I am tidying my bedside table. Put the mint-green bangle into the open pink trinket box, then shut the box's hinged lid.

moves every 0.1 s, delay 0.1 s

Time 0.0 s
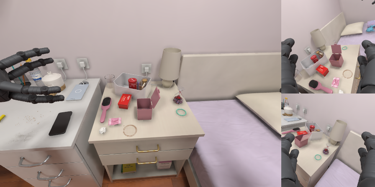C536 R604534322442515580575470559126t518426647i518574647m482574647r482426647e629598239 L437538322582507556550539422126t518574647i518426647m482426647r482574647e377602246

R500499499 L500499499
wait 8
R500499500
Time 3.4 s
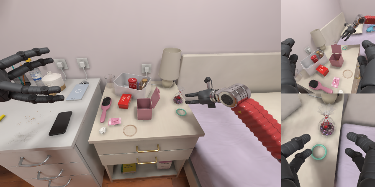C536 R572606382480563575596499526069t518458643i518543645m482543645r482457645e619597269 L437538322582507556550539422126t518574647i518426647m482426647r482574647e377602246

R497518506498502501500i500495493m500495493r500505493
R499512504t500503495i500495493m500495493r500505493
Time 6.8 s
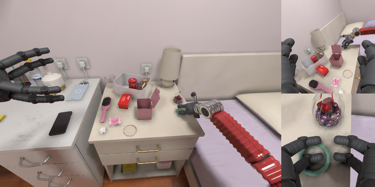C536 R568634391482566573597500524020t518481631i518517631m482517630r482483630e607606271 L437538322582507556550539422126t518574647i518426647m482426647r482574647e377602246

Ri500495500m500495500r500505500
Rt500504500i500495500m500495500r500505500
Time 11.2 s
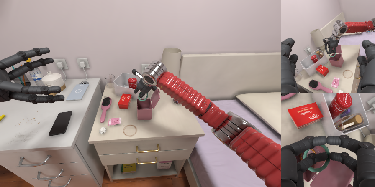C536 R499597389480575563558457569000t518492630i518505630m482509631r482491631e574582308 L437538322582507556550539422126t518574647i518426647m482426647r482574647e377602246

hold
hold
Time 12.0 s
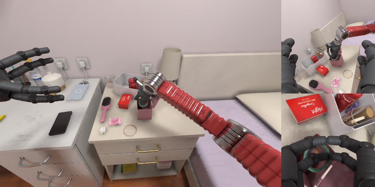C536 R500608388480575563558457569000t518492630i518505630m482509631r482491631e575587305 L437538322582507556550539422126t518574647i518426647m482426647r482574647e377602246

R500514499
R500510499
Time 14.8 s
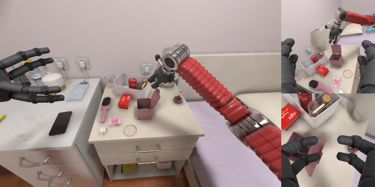C536 R522584388489579560587479544034t518475631i518525631m482525631r482475631e585577308 L437538322582507556550539422126t518574647i518426647m482426647r482574647e377602246

hold
R498507499
R496516499
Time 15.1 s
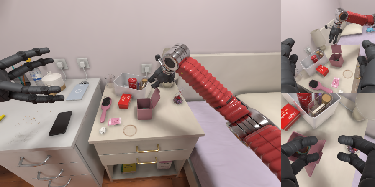C536 R522584389489579560587478544035t518474631i518525631m482525631r482474631e585577308 L437538322582507556550539422126t518574647i518426647m482426647r482574647e377602246

R494521499
R493521499
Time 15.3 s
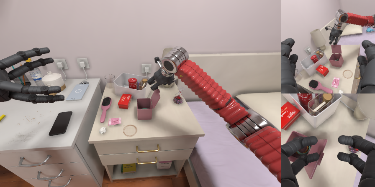C536 R522588388489579560587478544035t518474631i518525631m482525631r482474631e585579307 L437538322582507556550539422126t518574647i518426647m482426647r482574647e377602246

R489520499
R483516499
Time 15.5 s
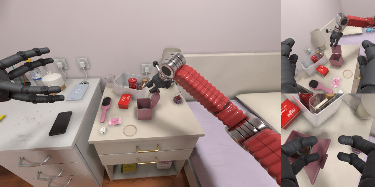C536 R520593388489579560587478544035t518474631i518525631m482525631r482474631e584581306 L437538322582507556550539422126t518574647i518426647m482426647r482574647e377602246

R475512498500500498500
R470507497501500495500e481493509
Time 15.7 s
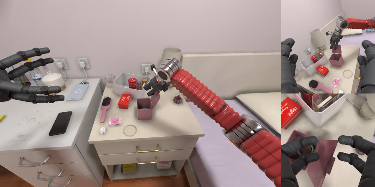C536 R516597388489579560587478545035t518474631i518525631m482525631r482474631e582583306 L437538322582507556550539422126t518574647i518426647m482426647r482574647e377602246

R470499497503500490500e480481514
R472497497504500485500i500501500e476474515
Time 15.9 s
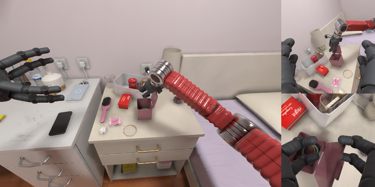C536 R510598388492579561586475544035t518474631i518525631m482527631r482474631e577581308 L437538322582507556550539422126t518574647i518426647m482426647r482574647e377602246

R474499497504500483500e473471515
R476502497504500483500e472472513
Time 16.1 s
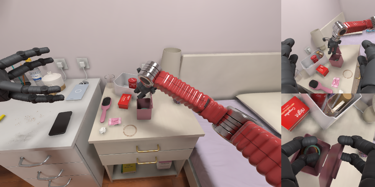C536 R504598387501578563583464543035t518474631i518525630m482527631r482474631e572576311 L437538322582507556550539422126t518574647i518426647m482426647r482574647e377602246

R480509497504499482500e471478509
R482513498504499483500e471483506
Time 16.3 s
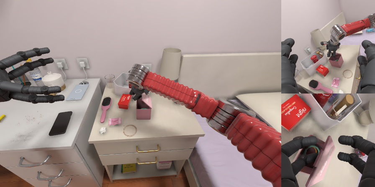C536 R499599387511575566577452542036t518474631i518526631m482526631r482474631e566570314 L437538322582507556550539422126t518574647i518426647m482426647r482574647e377602246

R485516498504500486500e474488503
R489517498503500490500e479491502
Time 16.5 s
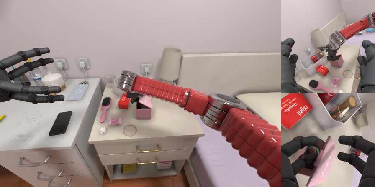C536 R495602387520570568569441541036t518474631i518526631m482526631r482474631e559566315 L437538322582507556550539422126t518574647i518426647m482426647r482574647e377602246

R493516498e487493501
R495515499e493495500
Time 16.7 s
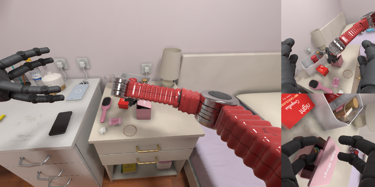C536 R493606386526567570564434539036t518474631i518526631m482526631r482474631e554563316 L437538322582507556550539422126t518574647i518426647m482426647r482574647e377602246

R497511499e495496501
R499509499e499497501
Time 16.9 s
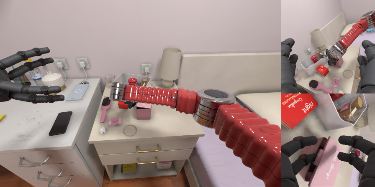C536 R492610387526566570564433539036t518474631i518526631m482526631r482476629e553562316 L437538322582507556550539422126t518574647i518426647m482426647r482574647e377602246

R501509499r500494503e500498501
R502509499r500491505e500499500
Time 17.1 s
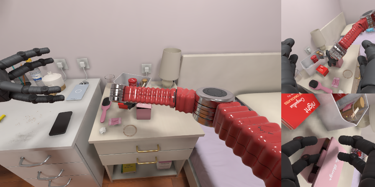C536 R491611387526566570564434539036t518474631i518526631m482526631r482481627e552561316 L437538322582507556550539422126t518574647i518426647m482426647r482574647e377602246

R503509500r500487507e500499500
R503510500r500484508e499499501
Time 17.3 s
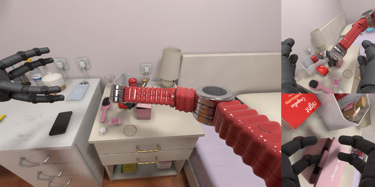C536 R491612387526566570564434539036t518474631i518526631m482526631r482484625e552560317 L437538322582507556550539422126t518574647i518426647m482426647r482574647e377602246

Rr500481509
R503509500r500478510
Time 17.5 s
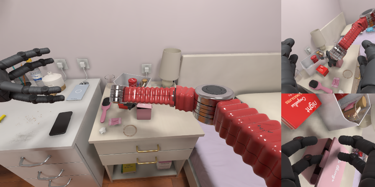C536 R491612387526566570564434539035t518474631i518526631m482526631r482485624e551559317 L437538322582507556550539422126t518574647i518426647m482426647r482574647e377602246

Rr500475511
Rr500472512
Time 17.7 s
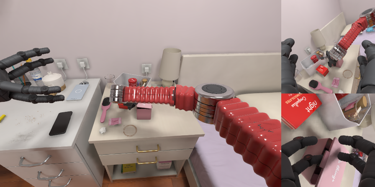C536 R491612387526567570564434539035t518474631i518526631m482526631r482485624e551559317 L437538322582507556550539422126t518574647i518426647m482426647r482574647e377602246

R503508500500500499500r500470512
R503502500r500467512
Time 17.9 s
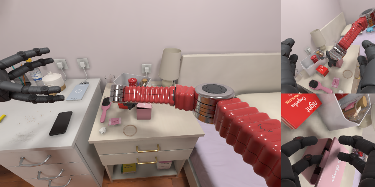C536 R491612387526567570564434539035t518474631i518526631m482526631r482485625e551558317 L437538322582507556550539422126t518574647i518426647m482426647r482574647e377602246

R503496500r500465511
R501495500r500467509
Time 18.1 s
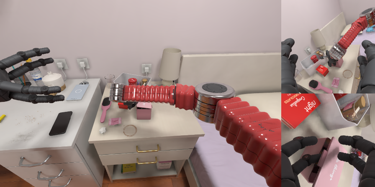C536 R491611387527567569563434540035t518474631i518526631m482526631r482479629e551558317 L437538322582507556550539422126t518574647i518426647m482426647r482574647e377602246

R499497499r500471506
R497501499
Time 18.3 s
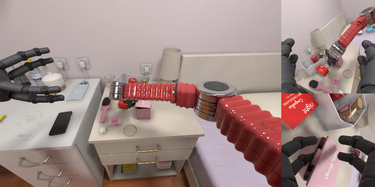C536 R491608387527567569564434539036t518474631i518526631m482526631r482470633e552556317 L437538322582507556550539422126t518574647i518426647m482426647r482574647e377602246

R497504499r500480503
R498508498r500484503
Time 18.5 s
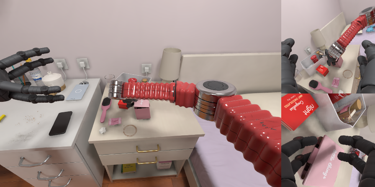C536 R490608387526567570564434539036t518474631i518526631m482526631r482465633e551556317 L437538322582507556550539422126t518574647i518426647m482426647r482574647e377602246

R500512498r500487502
R501515498r500489502
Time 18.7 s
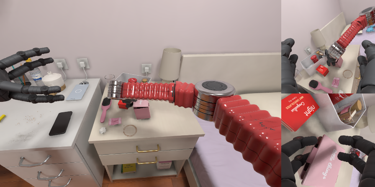C536 R490608387526567570564434539036t518474631i518526631m482526631r482466633e550556317 L437538322582507556550539422126t518574647i518426647m482426647r482574647e377602246

R502516499r500489503
R502516499r500487505
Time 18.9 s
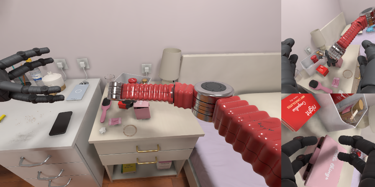C536 R489609387526567570564434539036t518474631i518526631m482526631r482471630e550557317 L437538322582507556550539422126t518574647i518426647m482426647r482574647e377602246

R503516499r500485506
R503514500
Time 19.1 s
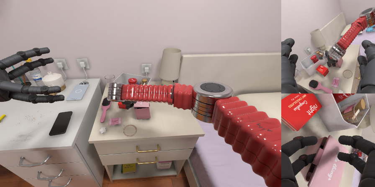C536 R489611387526567570564434539036t518474631i518526631m482526631r482476629e550557317 L437538322582507556550539422126t518574647i518426647m482426647r482574647e377602246

Rr500479508
Rr500477509
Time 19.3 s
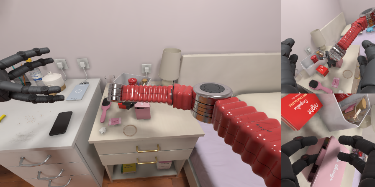C536 R489611387526567569564434540035t518474631i518526631m482526631r482479627e549558317 L437538322582507556550539422126t518574647i518426647m482426647r482574647e377602246

Rr500475510
R504510501r500474510
R506508501r500472510
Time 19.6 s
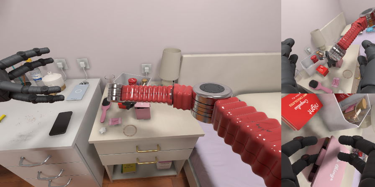C536 R489611387526567569564434540035t518474631i518526631m482526631r482480627e549558317 L437538322582507556550539422126t518574647i518426647m482426647r482574647e377602246

R508506501
R508505501r500472509
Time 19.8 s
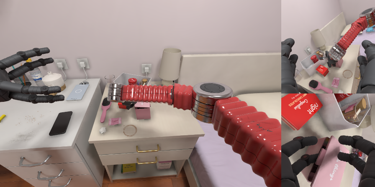C536 R490611387526567569564434540035t518474631i518526631m482526631r482479628e550557317 L437538322582507556550539422126t518574647i518426647m482426647r482574647e377602246

R507504501r500472508
R506502501r500473507
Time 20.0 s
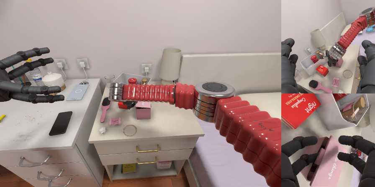C536 R491610386526567569564434540035t518474631i518526631m482526631r482477630e551557317 L437537322582507556550539422126t518574647i518426647m482426647r482574647e377602246

R504500501r500474506
R502499500
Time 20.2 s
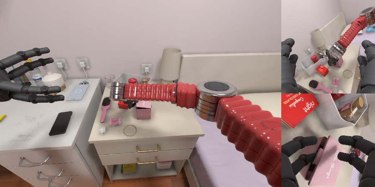C536 R492609387526567569564434540036t518474631i518526631m482526631r482473632e552556317 L437537322582507556550539422126t518574647i518426647m482426647r482574647e377602246

R501498500r500480504
R501500499r500484502
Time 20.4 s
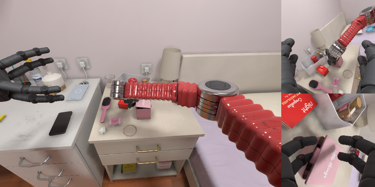C536 R492608387526567569564434540036t518474631i518526631m482526631r482467634e553555317 L437537322582507556550539422126t518574647i518426647m482426647r482574647e377602246

Rr500488501
Rr500492501
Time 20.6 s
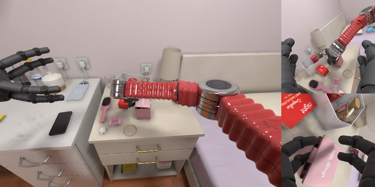C536 R492607387526567570564434539036t518474631i518526631m482526631r482463635e553555317 L437537322582507556550539422126t518574647i518426647m482426647r482574647e377602246

Rr500494501
Rr500497500
